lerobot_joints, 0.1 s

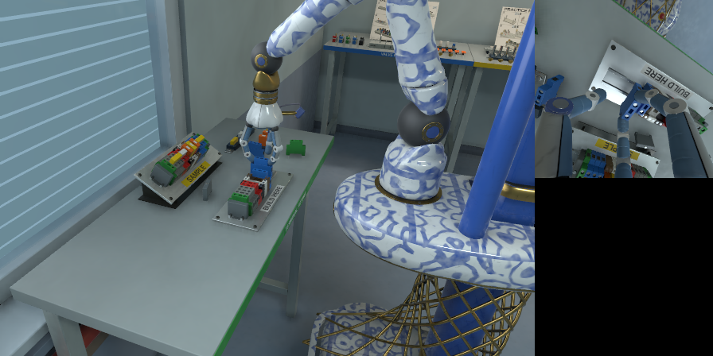R joints -17 15 -20 122 7 45 -91, 428 -4 79, 0 0 -100, 11 99 0, 46, tips 0 -36 147, 24 12 148, -26 13 149. Torso joints 508. Base. Camera 217 919 551, 18 -85 -49, -97 -23 4
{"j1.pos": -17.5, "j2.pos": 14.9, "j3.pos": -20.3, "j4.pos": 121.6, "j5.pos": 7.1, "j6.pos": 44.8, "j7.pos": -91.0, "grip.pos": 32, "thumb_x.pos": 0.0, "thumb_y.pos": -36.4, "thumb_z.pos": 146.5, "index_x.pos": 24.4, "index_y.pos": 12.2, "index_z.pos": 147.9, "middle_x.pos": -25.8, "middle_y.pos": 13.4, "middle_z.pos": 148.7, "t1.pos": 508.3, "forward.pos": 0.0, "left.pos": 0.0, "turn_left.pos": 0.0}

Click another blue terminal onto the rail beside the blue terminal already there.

{"j1.pos": -17.3, "j2.pos": 15.3, "j3.pos": -20.0, "j4.pos": 122.1, "j5.pos": 7.6, "j6.pos": 44.2, "j7.pos": -91.3, "grip.pos": 22, "thumb_x.pos": 0.0, "thumb_y.pos": -36.6, "thumb_z.pos": 146.6, "index_x.pos": 18.5, "index_y.pos": 11.1, "index_z.pos": 146.9, "middle_x.pos": -18.9, "middle_y.pos": 12.2, "middle_z.pos": 146.9, "t1.pos": 508.3, "forward.pos": 0.0, "left.pos": 0.0, "turn_left.pos": 0.0}
